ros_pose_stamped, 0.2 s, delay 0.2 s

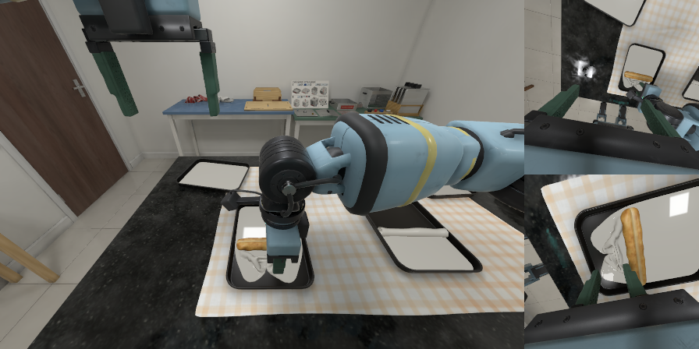R 409 -30 54, 0 0 -100, 100 1 0, 40. L 473 129 326, 0 0 -100, 0 -100 0, 110. Base. Head 0 35. Camera 215 0 389, 82 0 -57, 0 -100 0
right_pose: {position: {x: 0.4090, y: -0.0300, z: 0.0540}, orientation: {x: -0.704, y: -0.710, z: 0.002, w: 0.001}}
right_gripper: {position: 0.0401}
left_pose: {position: {x: 0.4728, y: 0.1294, z: 0.3264}, orientation: {x: 1.000, y: 0.001, z: -0.001, w: 0.000}}
left_gripper: {position: 0.1100}
base: {forward: 0.0000, left: 0.0000, turn_left: 0.000}
head: {pan: 0.002, tilt: 0.612}

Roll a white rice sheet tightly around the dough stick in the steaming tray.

right_pose: {position: {x: 0.4097, y: -0.0520, z: 0.0648}, orientation: {x: -0.704, y: -0.710, z: 0.003, w: 0.001}}
left_pose: {position: {x: 0.4730, y: 0.1292, z: 0.3258}, orientation: {x: 1.000, y: 0.001, z: -0.001, w: 0.000}}
base: {forward: 0.0000, left: -0.0002, turn_left: 0.000}
